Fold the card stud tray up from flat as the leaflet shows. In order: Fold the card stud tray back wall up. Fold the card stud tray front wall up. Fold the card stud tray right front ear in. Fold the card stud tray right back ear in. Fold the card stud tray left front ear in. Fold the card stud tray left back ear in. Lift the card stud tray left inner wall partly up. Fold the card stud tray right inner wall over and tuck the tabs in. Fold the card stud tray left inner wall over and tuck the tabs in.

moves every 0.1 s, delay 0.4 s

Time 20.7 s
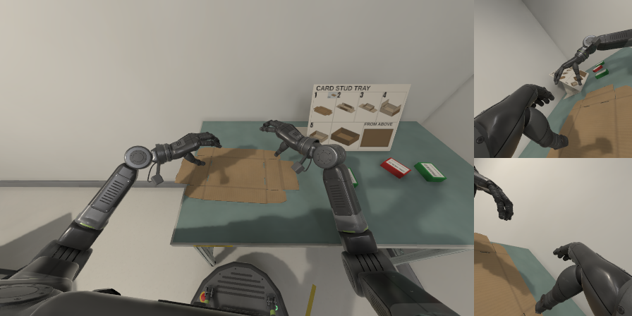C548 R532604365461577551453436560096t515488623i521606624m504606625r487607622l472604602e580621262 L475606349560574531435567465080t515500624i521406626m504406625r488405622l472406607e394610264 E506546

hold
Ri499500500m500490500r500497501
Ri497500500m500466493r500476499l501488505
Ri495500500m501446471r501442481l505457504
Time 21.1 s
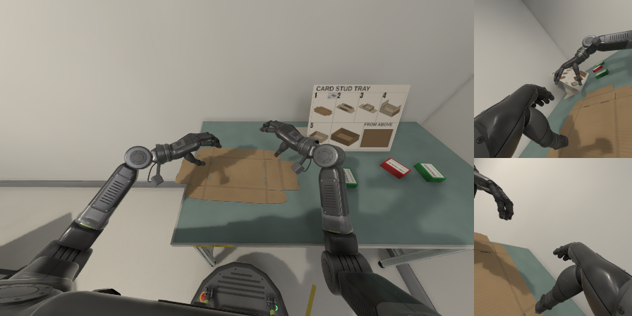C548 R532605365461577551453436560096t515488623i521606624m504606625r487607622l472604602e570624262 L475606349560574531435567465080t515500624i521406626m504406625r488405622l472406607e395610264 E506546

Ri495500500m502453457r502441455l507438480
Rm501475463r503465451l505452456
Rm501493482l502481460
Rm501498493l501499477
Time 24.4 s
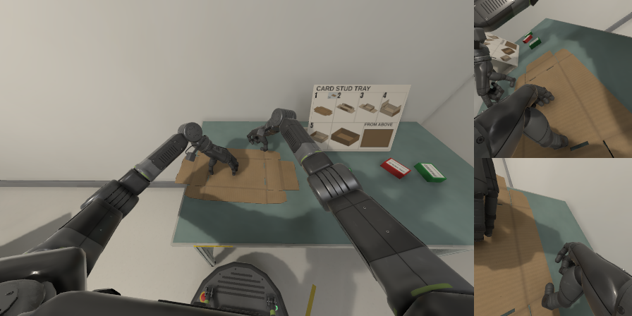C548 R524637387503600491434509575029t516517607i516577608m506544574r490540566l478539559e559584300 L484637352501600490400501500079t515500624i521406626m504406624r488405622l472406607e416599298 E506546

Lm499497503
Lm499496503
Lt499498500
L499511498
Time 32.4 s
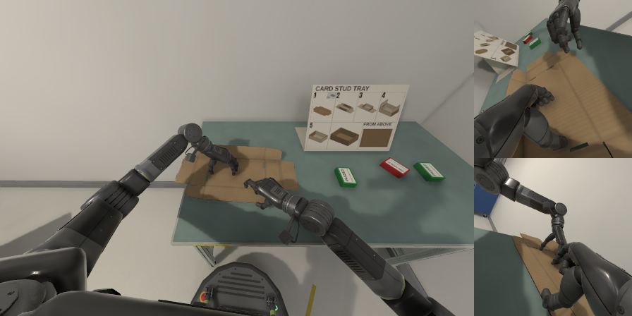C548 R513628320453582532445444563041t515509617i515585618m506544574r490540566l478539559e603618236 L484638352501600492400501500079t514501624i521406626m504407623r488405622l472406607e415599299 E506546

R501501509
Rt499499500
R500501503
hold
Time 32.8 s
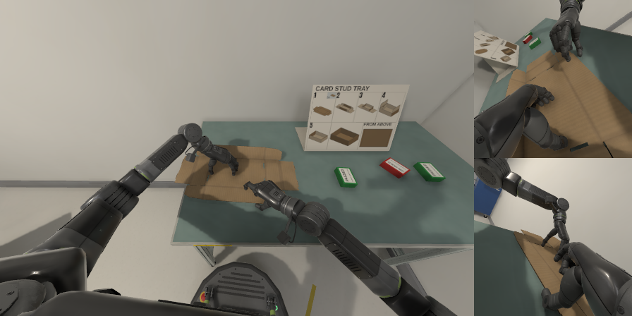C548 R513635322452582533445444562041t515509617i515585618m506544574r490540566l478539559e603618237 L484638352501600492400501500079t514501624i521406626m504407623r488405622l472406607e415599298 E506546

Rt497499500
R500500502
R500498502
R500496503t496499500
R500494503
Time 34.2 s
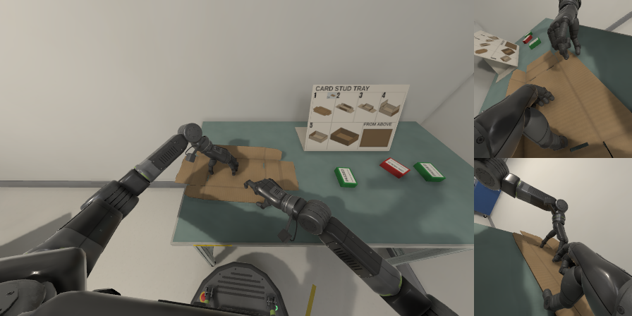C548 R513633321453582533445444562041t513509617i515585618m506544574r490540566l478539559e603618237 L484638352501600491400501500079t514501624i521406626m504407623r488405622l472406607e415599298 E506546

R500500508
R500499508
R500496505
R500492504t500501501
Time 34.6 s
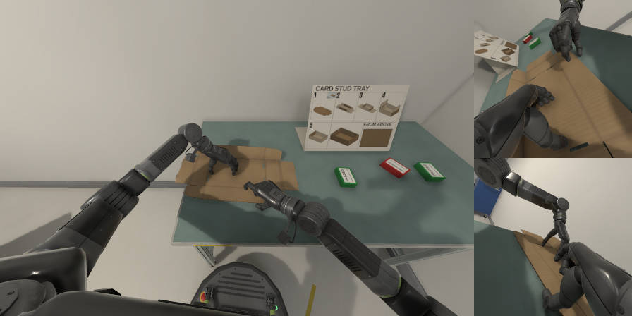C548 R513635321452582532445444562041t515508616i515585618m506544574r490540566l478539559e603618236 L484638352501600491400501500079t514501624i521406626m504407623r488405622l472406607e415599298 E506546

R500488504
R500486505
R500484507t498503500
R500482510t497504499
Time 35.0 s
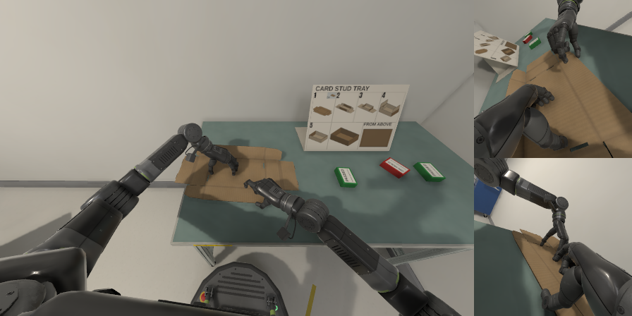C548 R513634323453582532445444562042t516507617i515585618m506544574r490540566l478539559e603617238 L484638352501600492400501500079t514501624i521406626m504407623r488405622l472406607e415599298 E506546

R500479514
R501478518t496506498
R501480523
R501485528t495507498
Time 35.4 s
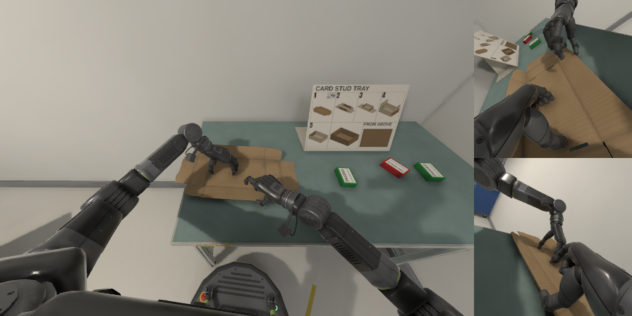C548 R513630324453582532445444562044t517505618i515585618m506544574r490540566l478539559e603617240 L484638352501600492400501500079t514501624i521406626m504407623r488405622l472406607e415599298 E506546

R501491531t495507498
R501497532t495506498
R501504531
R501508530
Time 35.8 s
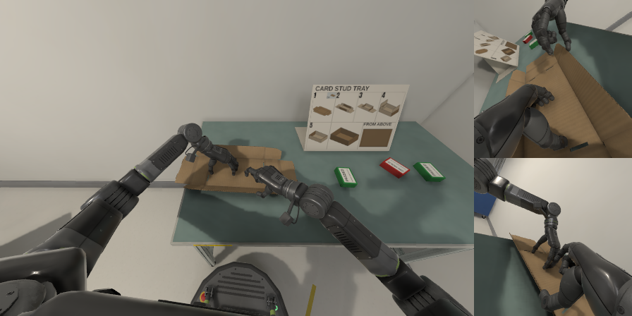C548 R513623329452582532445444562044t517506618i515585618m506544574r490540566l478539559e603615247 L484638352501600492400501500079t514501624i521406626m504407623r488405622l472406607e415599298 E506546

R501512526
R501512520t497501500
R500509512t498500500
Rt498499501
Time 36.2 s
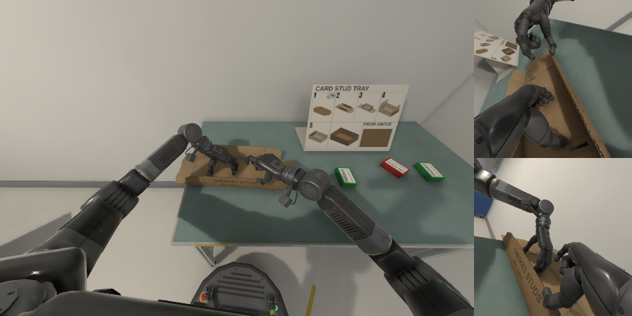C548 R514620341453582532445444562039t514511616i515585618m506544574r490540566l478539559e602613256 L484638352501600492400501500079t514501624i521406626m504407623r488405622l472406607e415599298 E506546

Rt498499501
Rt498499501
Rt498498501
R499494492t499498501
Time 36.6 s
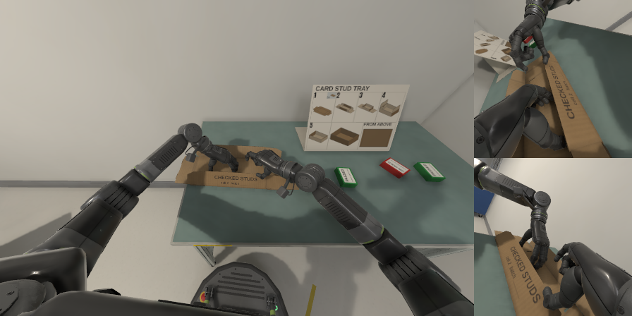C548 R515623348452582532445444562038t514511616i515585618m506544574r490540566l478539559e601611260 L484638352501600492400501500079t514501624i521406626m504407623r488405622l472406607e415599298 E506546

R498484478t499497501e503505486
R503481465501498500500
R511488460503496500500t499498500
R521501464505492499500
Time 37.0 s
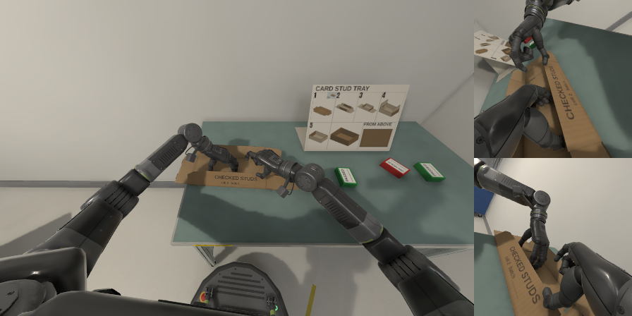C548 R515623348452582532446444562039t514511616i515585618m506544574r490540566l478539559e600611260 L484638352501600492400501500079t514501624i521406626m504407623r488405622l472406607e415599298 E506546

R526512472506490500500t501500500
R530519481506490500500e536470479
R532523489505491500500e519487477
R532524495505492500500e501507474
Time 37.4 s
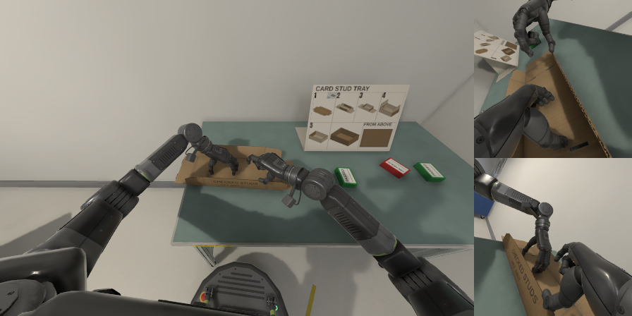C548 R516618336452581533444443560042t513508617i515585618m506544574r490540566l478539559e605611252 L484638352501600492400501500079t515501624i521406626m504406623r488405622l472406607e415599298 E506546

R527517506504493499500e492514485
R517501523502496498500e491507510
R503488538499498497500e492498533
R488484542497499496500
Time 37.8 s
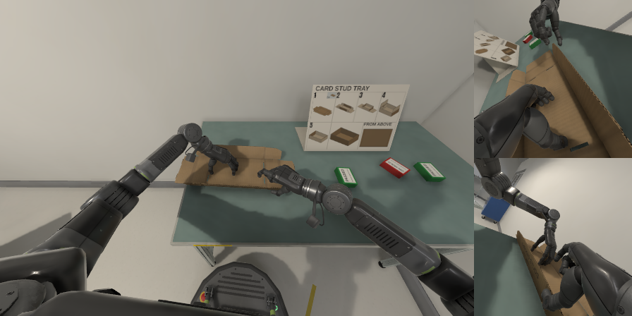C548 R527624327448579533437439547041t514508617i515585618m506544574r490540566l478539559e618602243 L484638352501600492400501500079t514501624i521406626m504407623r488405622l472406607e415599298 E506546

R475488537497500495500
R465492528497500495500t500501499
R460496517498500495500
R460501505
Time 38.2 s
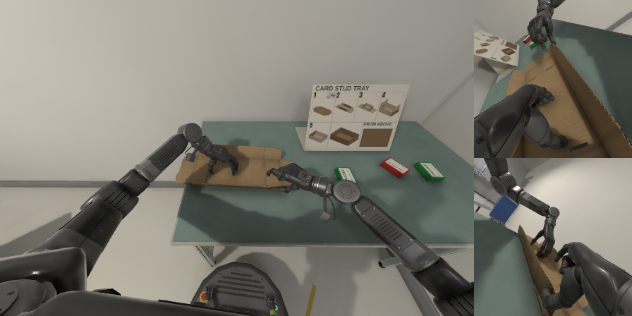C548 R535626334448579532433438541042t515508617i515585618m506544574r490540566l478539559e615605245 L484638352501600492400501500079t514501624i521406626m504407623r488405622l472406607e415599298 E506546

R463505495t500501500
R469508488t500501500
R477510484
R484510483
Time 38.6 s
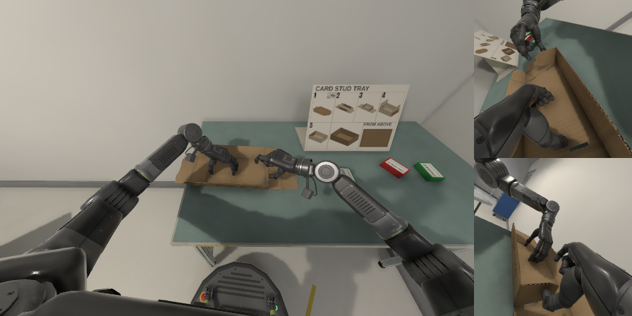C548 R523623345453583529429445543042t515508617i515585618m506544574r490540566l478539559e608604261 L484638352501600492400501500079t515501624i521406626m504407623r488405622l472406607e415599298 E506546

R490509487
R494505493
R504497504
R517486517
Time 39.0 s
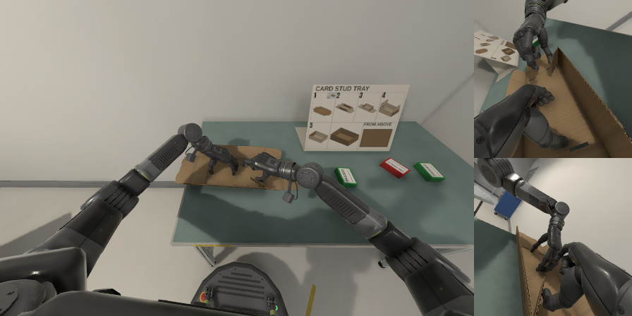C548 R511625342454584529428445543041t515509617i515585618m506544574r490540566l478539559e603607263 L484638352501600492400501500079t515501624i521406626m504407623r488405622l472406607e415599298 E506546

R530480527500501501500t501500501
R538482530
R541487530500500502500t500499500
R541490531501500502500
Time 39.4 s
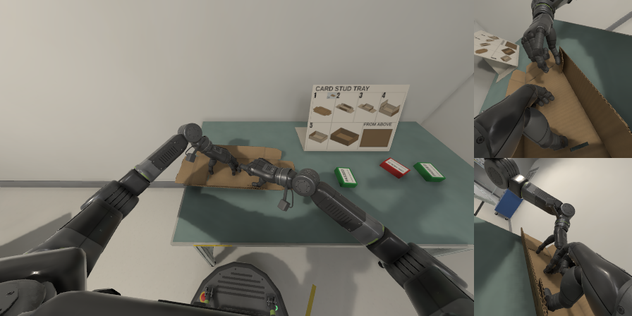C548 R509627338453584529428445543040t515509617i515585618m506544574r490540566l478539559e603609261 L484638352501600492400501500079t515501624i521406626m504407623r488405622l472406607e415599298 E506546

R536492535501500502500
R527495541501500502500
R520496547
R516497551501500501500
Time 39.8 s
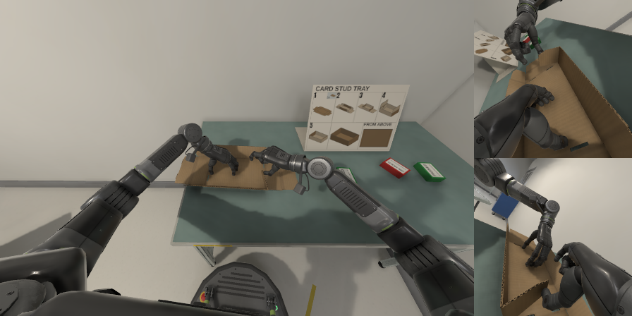C548 R522620349452583529429444544041t515509617i515585618m506544574r490540566l478539559e607603264 L484638352501600492400501500079t515501624i521406626m504407623r488405622l472406607e415599298 E506546

R515498552501500501500
R514500551501500501500
R512506546501501501500
R507520536502501502500
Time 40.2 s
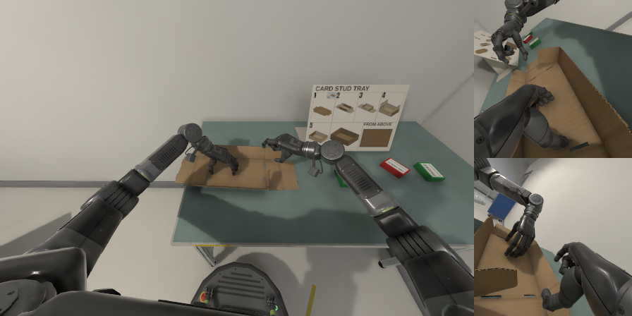C548 R534618364450581530431441543041t515508617i515585618m506544574r490540566l478539559e603602271 L484638352501600492400501500079t515501624i521406626m504407623r488405622l472406607e415599298 E506546

R502531522502501502500
R497526498
R493513476e518523474
R489498461499501497500e536525461
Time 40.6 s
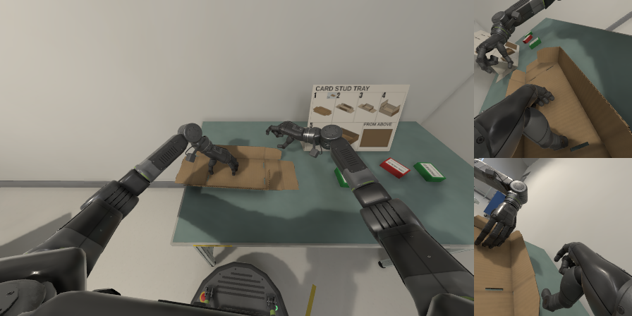C548 R540618384448579531432439541041t515508617i515585618m506544574r490540566l478539559e591596285 L484638352501600491400501500079t515501624i521406626m504407623r488405622l472406607e415599298 E506546

R482488458497500496500e537514465
R470486464496500495500
R459490474496500495500t501500500
R454496489
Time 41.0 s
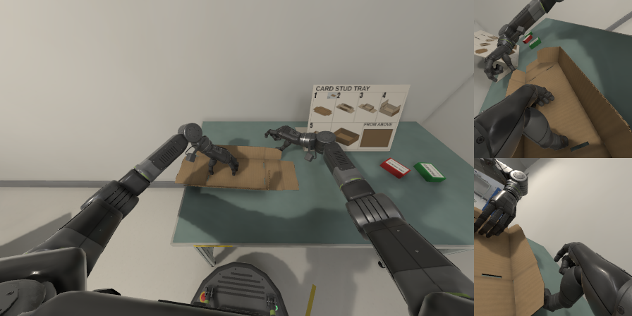C548 R539627385447578533434437541041t515508617i515585618m506544574r490540566l478539559e586598286 L484638352501600491400501500079t515501624i521406626m505407623r488405622l472406607e415599298 E506546

R456501502499499498500
R462507513
R470509519
R480512521t501501500
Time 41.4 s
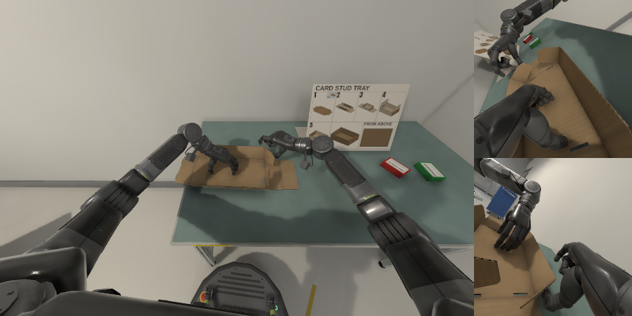C548 R529623371452583530430444544041t514508617i515585618m506544574r490540566l478539559e596601277 L484638352501600491400501500079t515501624i521406626m504407623r488405622l472406607e415599298 E506546

R487510520500501500500
R494506513
R498502505
hold
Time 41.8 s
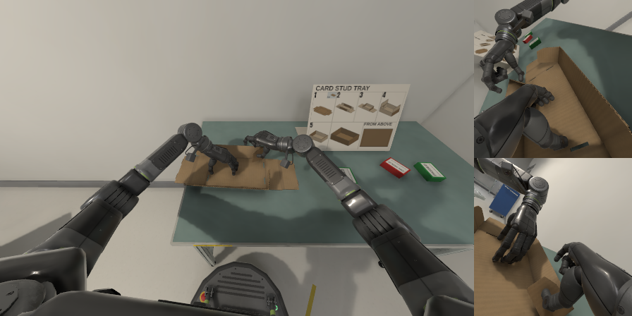C548 R514625374453584528428445543042t515508617i515585618m506544574r490540566l478539559e588602282 L484638352501600491400501500079t515501624i521406626m504407623r488405622l472406607e415599298 E506546

hold
hold
Rt499500501
hold
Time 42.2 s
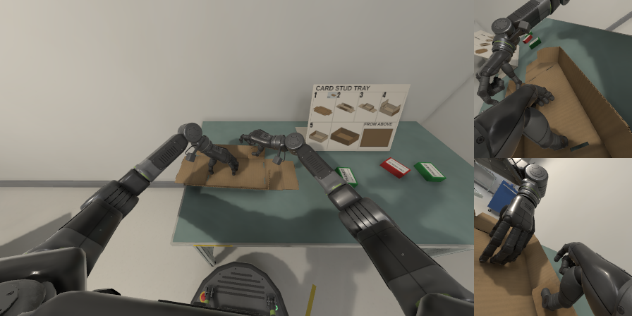C548 R511627379453584529429445544041t516509617i515585618m506544574r490540566l478539559e582601286 L484638352501600491400501500079t515501624i521406626m504407623r488405622l472406607e415599298 E506546

R499501501
Rt499499500
hold
Rt499499499
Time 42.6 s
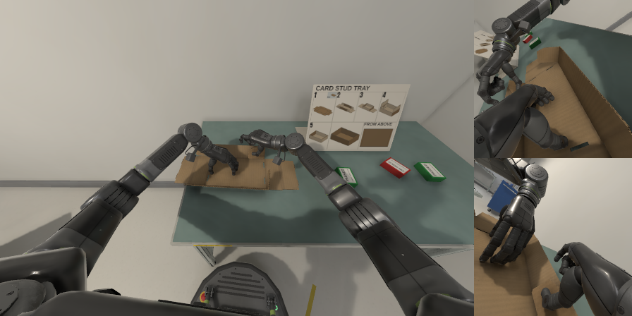C548 R511627379453584529429445544041t516509617i515585618m506544574r490540566l478539559e582601286 L484638352501600491400501500079t515501624i521406626m504407623r488405622l472406607e415599298 E506546

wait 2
R502495493499500499500 L497505498
R506489480498500497500 L496493498499499500500
R508484469497500494500e536491488 L494476498501496497500m500500502
R507483464496500493500e536486489 L493458499504493492500t500501500
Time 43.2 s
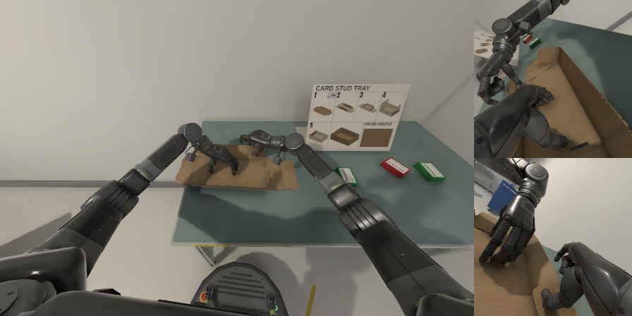C548 R511628379454584529429445544041t515508617i515585618m506544574r490540566l478539559e581601286 L484638352501600491400501500079t515501624i521406626m504407623r488405622l472406607e415599298 E506546

R500487466495500492500 L490452497506491488500
R491496471493501490500 L487456494507490486500
R483506480492502489500 L483469488507490485500
R479514486492502489500 L481479483506490484500
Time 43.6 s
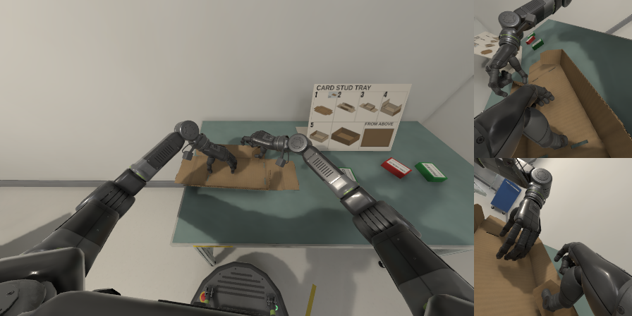C549 R513624370458587526426451546042t515508617i515585618m506544574r490540566l478539559e589600282 L483632351504600492400503497078t515499624i521406626m504406625r488405622l472406607e413598296 E506546

R481524491493501489500 L479491477505490483500
R486531494493501490500 L478497473505490483500
R492531496495500493500 L476503468505490483500
R497524497 L476505467505490483500
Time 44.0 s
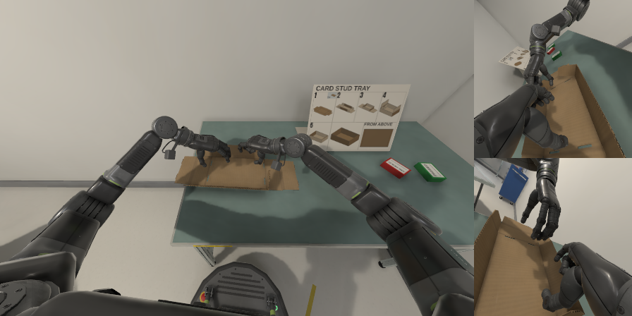C548 R510624360471594519421465551042t515508617i515585618m506544574r490540566l478539559e596595282 L478617349523597504404523485079t515500624i521406626m504406625r488405622l472406607e402598289 E506546

R500516498500500499500 L477506467505490483500
R501512499 L477507467505490483500
R501512499t501500501 L482506475503492487500
R501514500 L491504488
